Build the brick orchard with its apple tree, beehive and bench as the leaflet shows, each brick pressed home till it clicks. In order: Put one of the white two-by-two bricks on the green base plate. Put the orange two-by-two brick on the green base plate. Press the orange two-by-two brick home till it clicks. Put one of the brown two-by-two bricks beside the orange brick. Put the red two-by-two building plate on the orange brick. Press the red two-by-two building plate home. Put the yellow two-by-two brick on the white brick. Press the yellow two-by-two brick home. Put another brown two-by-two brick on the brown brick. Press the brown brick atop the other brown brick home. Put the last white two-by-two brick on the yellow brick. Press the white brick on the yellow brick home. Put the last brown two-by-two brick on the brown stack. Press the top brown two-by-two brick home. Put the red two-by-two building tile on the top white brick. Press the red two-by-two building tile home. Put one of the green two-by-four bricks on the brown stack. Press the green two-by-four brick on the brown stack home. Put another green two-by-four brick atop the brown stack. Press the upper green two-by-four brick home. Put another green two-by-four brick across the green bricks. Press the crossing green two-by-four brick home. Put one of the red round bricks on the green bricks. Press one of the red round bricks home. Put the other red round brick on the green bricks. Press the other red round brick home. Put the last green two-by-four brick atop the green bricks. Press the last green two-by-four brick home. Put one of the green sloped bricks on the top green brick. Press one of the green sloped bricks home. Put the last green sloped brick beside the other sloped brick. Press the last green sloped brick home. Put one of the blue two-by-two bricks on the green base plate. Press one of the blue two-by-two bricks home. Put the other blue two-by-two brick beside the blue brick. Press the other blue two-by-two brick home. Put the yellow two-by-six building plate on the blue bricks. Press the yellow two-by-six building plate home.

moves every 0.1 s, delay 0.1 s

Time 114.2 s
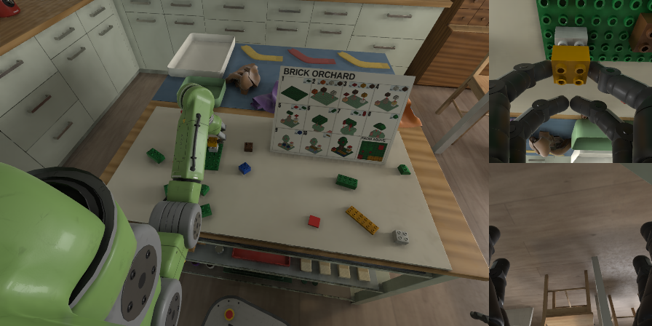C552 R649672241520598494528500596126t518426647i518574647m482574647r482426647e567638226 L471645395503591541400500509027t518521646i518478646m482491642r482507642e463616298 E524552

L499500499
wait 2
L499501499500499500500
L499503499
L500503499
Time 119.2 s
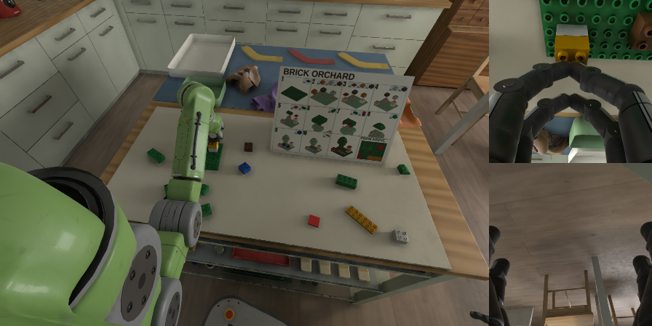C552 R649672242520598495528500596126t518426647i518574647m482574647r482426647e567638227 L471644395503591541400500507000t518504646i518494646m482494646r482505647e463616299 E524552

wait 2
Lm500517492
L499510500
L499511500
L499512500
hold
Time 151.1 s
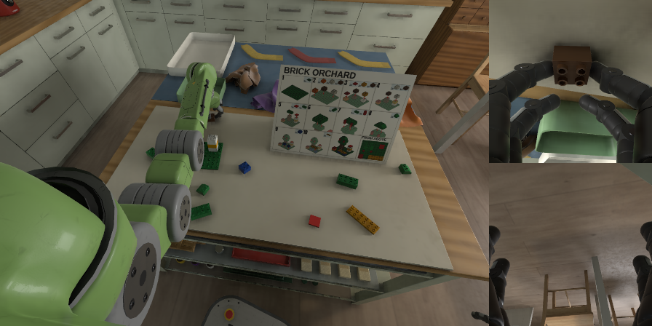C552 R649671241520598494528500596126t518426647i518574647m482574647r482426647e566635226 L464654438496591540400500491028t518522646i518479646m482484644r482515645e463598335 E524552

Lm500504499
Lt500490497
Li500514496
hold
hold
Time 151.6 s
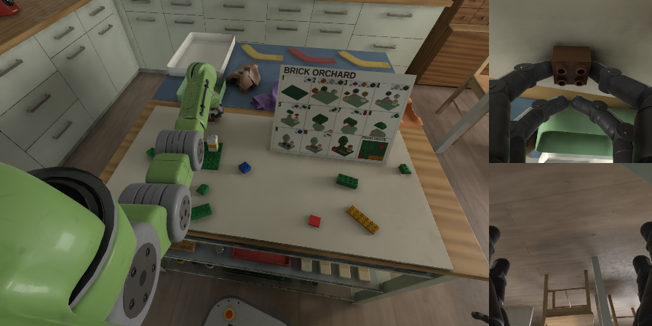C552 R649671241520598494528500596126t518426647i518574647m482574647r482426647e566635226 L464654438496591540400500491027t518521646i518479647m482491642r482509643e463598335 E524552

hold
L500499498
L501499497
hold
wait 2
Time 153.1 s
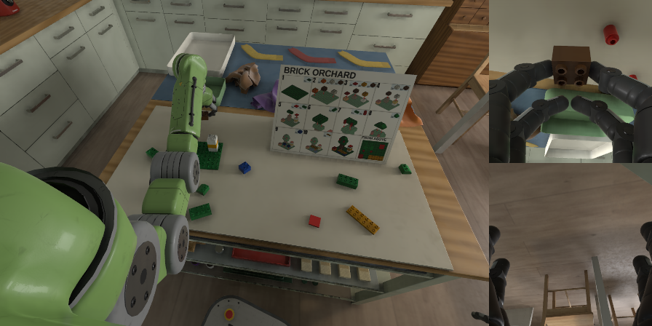C552 R649671241520598494528500596126t518426647i518574647m482574647r482426647e566635226 L460638421499591542400500497027t518521646i518479647m482491642r482509643e461605324 E524552

L482488443498506499500
L483493445498505500500
L486504454498504500500
L490511467498504500500
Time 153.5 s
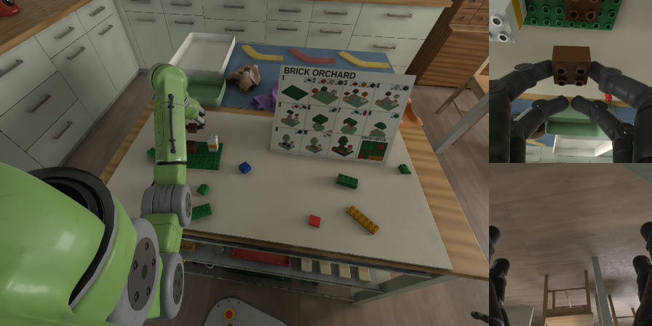C552 R649671241520598494528500596126t518426647i518574647m482574647r482426647e566635226 L453635397502591542400500505027t518521646i518479647m482491642r482509643e457616304 E524552

L494513482
L498512493
L499508498
hold
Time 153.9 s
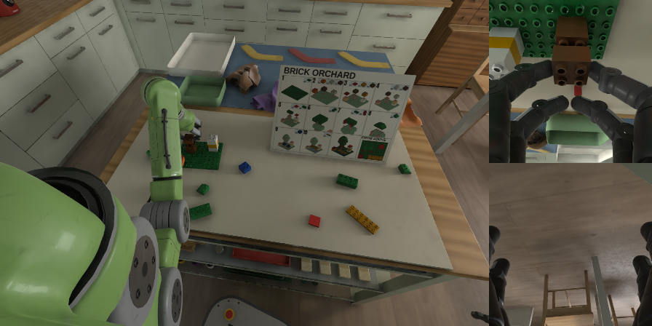C552 R649671241520598494528500596126t518426647i518574647m482574647r482426647e566635226 L451640392503591540400500507027t518521646i518479647m482491642r482509643e456619299 E524552

hold
hold
L500501499
L500503500499501500500
L500503500
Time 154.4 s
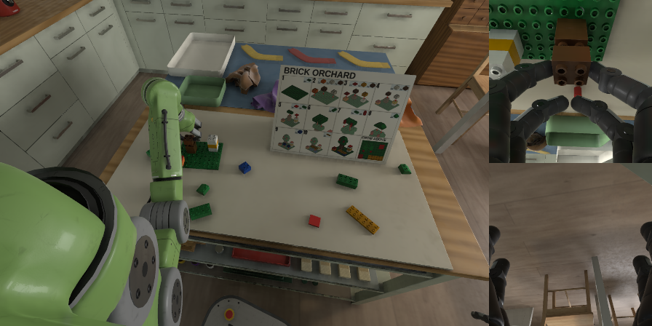C552 R649671241520598495528500596126t518426647i518574647m482574647r482426647e566635226 L451640392503592540400500507027t518521646i518479647m482491642r482509643e456619300 E524552

L500502499500500500500
L500503499
L500503499
L499502499
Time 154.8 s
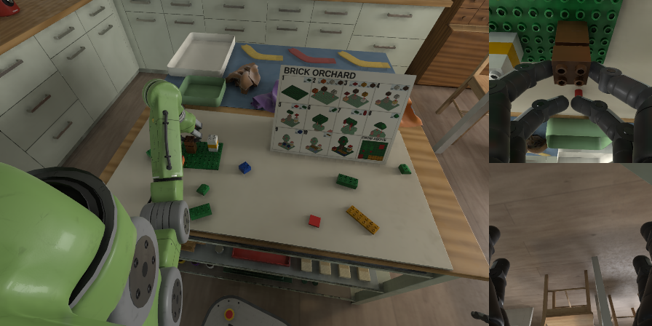C552 R649671241520598494528500596126t518426647i518574647m482574647r482426647e566635226 L451642392503592539400500508027t518521646i518479647m482491642r482509643e456620299 E524552

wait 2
Lt500495499i500507498
L500500499t501500500i500501500
Lt500501500i500499500m500499500r500501500
Lt500502500i500498500m500498500r500502500
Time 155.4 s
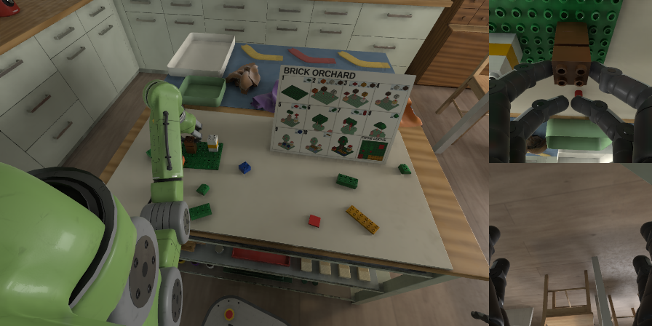C552 R649671241520598494528500596126t518426647i518574647m482574647r482426647e566635226 L451642392503592539400500508029t519523647i518478647m482491642r482509643e456620299 E524552

Lt500502500i500498500m500497500r500503500
Lt500502500i500497500m500496501r500504501
Lt500504500i500496500m500489502r500512502
Lt500502500i500497500m500488503r500513503
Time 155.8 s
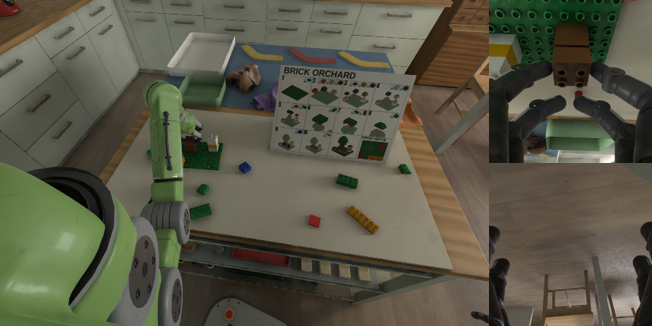C552 R649671241520598494528500596126t518426647i518574647m482574647r482426647e566635226 L451642392503592539400500508034t519525647i518475647m482488643r482512643e456620299 E524552

Lm500489503r500512503
L499499499m500493502
L499495499m500496501r500504501
L499489499m500497501
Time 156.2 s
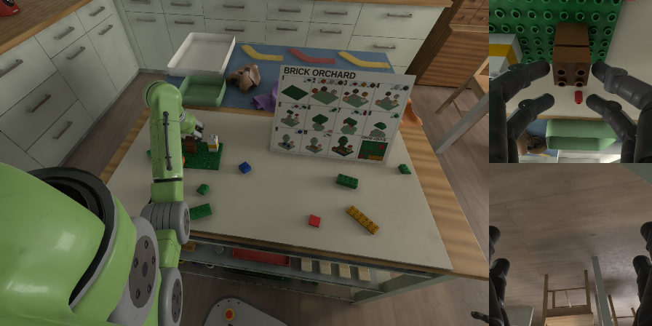C552 R649671241520598494528500596126t518426647i518574647m482574647r482426647e566635226 L451642392504592539400500508038t519527647i518473647m482475646r482525646e456620299 E524552

L499485498501500500500t500495500i500506500m500504501r500495500
L500485498m500504501r500495500
L500488498t500495500m500505500r500495500
Lt500495500i500505500m500505500r500495500
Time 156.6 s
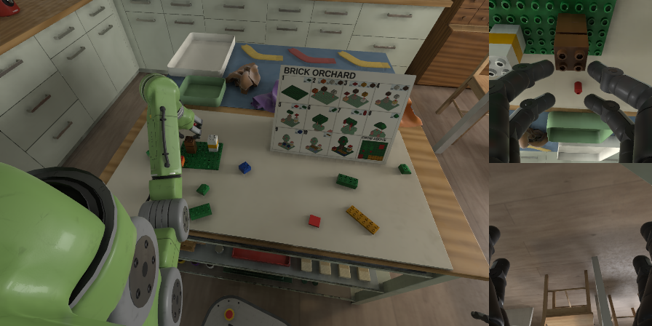C552 R649671241520598494528500596126t518426647i518574647m482574647r482426647e566635226 L451636392503591540400500508028t519522647i518478647m482478647r482521646e456617300 E524552

L499498499t500496499i500506498m500506498r500495499
Lt500498500i500502500m500502500r500498500
Lt500495500i500505500m500505500r500496500
hold
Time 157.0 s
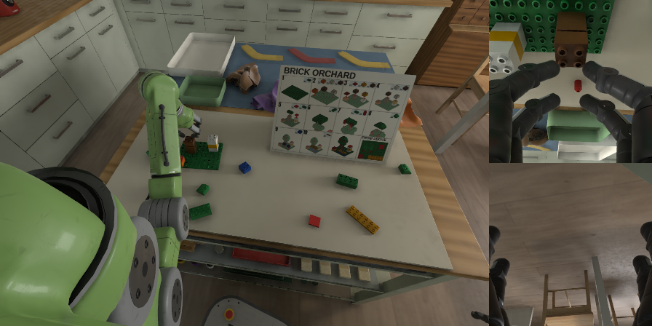C552 R649671241520598494528500596126t518426647i518574647m482574647r482426647e566635226 L451636392503591540400500508020t519517646i518482646m482482646r482518646e456617300 E524552

Lt500495500i500505500m500505500r500496500
Lt500495500i500505500m500505500r500496500
Lt500495500i500505500m500505500r500496500
Lt500495500i500505500m500505500r500496500
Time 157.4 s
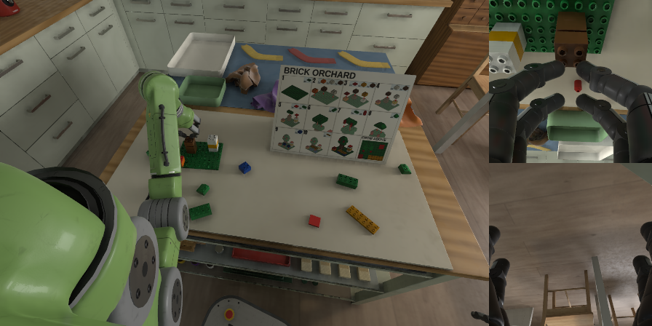C552 R649671241520598494528500596126t518426647i518574647m482574647r482426647e566635226 L451636392503591540400500508007t519511646i518488647m482488647r482513646e456617300 E524552

Lt500495500i500505500m500505500r500495500
Lt500495500i500505500m500505500r500495500
Li500505500m500505500r500495500
Lr500495500
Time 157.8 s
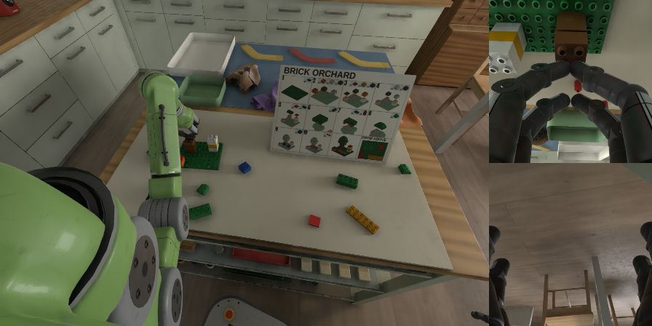C552 R649671241520598494528500596126t518426647i518574647m482574647r482426647e566635226 L451636392503592540400500508000t519506647i518492648m482494647r482508647e456617300 E524552

L500500499t500496498i500507497m500506497r500495498
L500502499t500491496i500513494m500512494r500489495
L500505499t500487494i500518491m500518491r500483491
L499507499t500487494i500518491
L499507499
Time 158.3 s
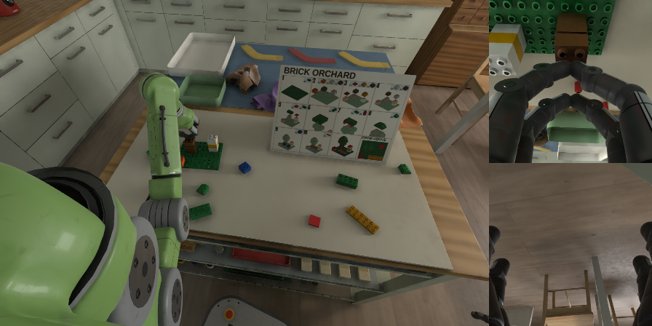C552 R649671241520598494528500596126t518426647i518574647m482574647r482426647e566635226 L451637392503592540400500508000t519505647i518494647m482495646r482506646e456618300 E524552

L499509499
L499510499
hold
L500507500500500500500
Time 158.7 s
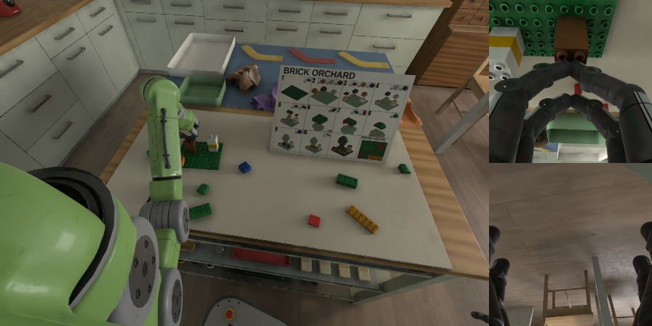C552 R649671242520598495528500596126t518426647i518574647m482574647r482426647e566635227 L451638392503591541400500508000t518504646i518494647m482496646r482506646e456619300 E524552

hold
hold
L499501500
L499496500
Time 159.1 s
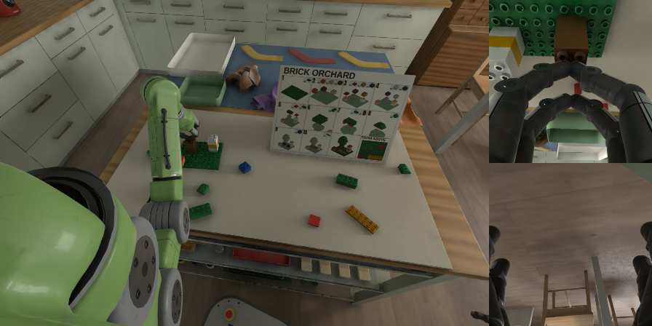C552 R649671242520598495528500596126t518426647i518574647m482574647r482426647e566635227 L451638392503591541400500508000t518504646i518494647m482496646r482506646e456618300 E524552

L499493500
L500490499
L500486498
L500483498
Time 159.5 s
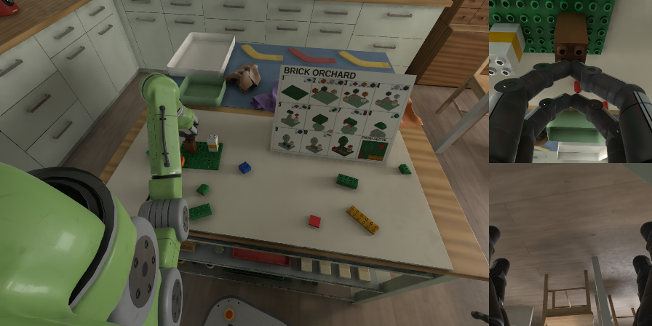C552 R649671241520598494528500596126t518426647i518574647m482574647r482426647e566635226 L451635392503591541400500508000t519504646i518494647m482496646r482506646e456616300 E524552

L499484499
L499487500
L499493499
L500497499
